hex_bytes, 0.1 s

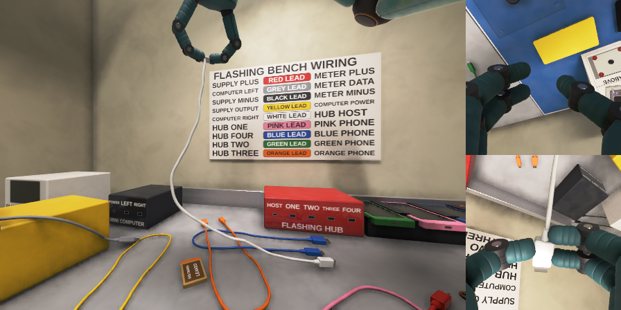R -54 -180 305, -18 88 43, -93 -1 -37, 10, tips 0 -15 129, 12 12 130, -12 13 131. L -495 -47 -59, -16 98 13, -62 0 -78, 24, tips 0 21 146, 12 -20 147, -12 -20 147. Base. Head -25 0. Camera 188, 0 0 100, 100 0 0

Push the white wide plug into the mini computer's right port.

7FD8838A8828860835FFF800800800800800800800800800800800800800800800D01800800800800800800800800800800800800800800
